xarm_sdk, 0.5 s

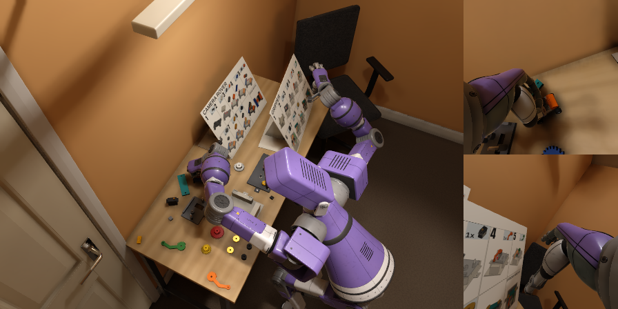R 446 -599 239, 42 -49 -77, 50 -58 64, 96, tips 15 -12 123, 21 106 124, 4 106 125, -13 107 122. L 666 45 27, -2 3 -100, -85 -53 0, 0, tips 19 -42 101, 20 -53 104, 7 -44 65, -10 -42 58. Base. Camera -19 699 1495, 34 -47 -82, -82 -57 -2
right.set_servo_cartesian([445.8, -599.4, 239.4, 140.0, 0.1, 41.0])
right.set_gripper_position(850)
right.move_thumb(15.0, -12.1, 123.0)
right.move_index(21.1, 105.7, 124.2)
right.move_middle(4.0, 106.4, 125.3)
right.move_ring(-12.5, 106.8, 121.6)
left.set_servo_cartesian([665.8, 45.2, 27.1, -179.9, 1.9, -57.7])
left.set_gripper_position(0)
left.move_thumb(18.5, -41.9, 101.4)
left.move_index(20.1, -53.5, 103.9)
left.move_middle(6.8, -43.6, 64.7)
left.move_ring(-9.9, -41.6, 57.7)
base.move(0.0, 0.0, 0.0)

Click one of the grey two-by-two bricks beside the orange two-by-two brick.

right.set_servo_cartesian([447.1, -599.4, 239.2, 140.1, 0.1, 41.1])
right.move_thumb(14.9, -12.0, 123.1)
right.move_index(21.1, 105.6, 124.3)
right.move_middle(3.9, 106.3, 125.3)
right.move_ring(-12.6, 106.7, 121.6)
left.set_servo_cartesian([662.7, 44.4, 14.0, -180.3, 3.3, -58.2])
left.set_gripper_position(3)
left.move_thumb(18.5, -42.9, 102.4)
left.move_index(20.1, -49.5, 103.9)
left.move_middle(6.8, -45.1, 63.2)
left.move_ring(-9.9, -42.9, 55.6)
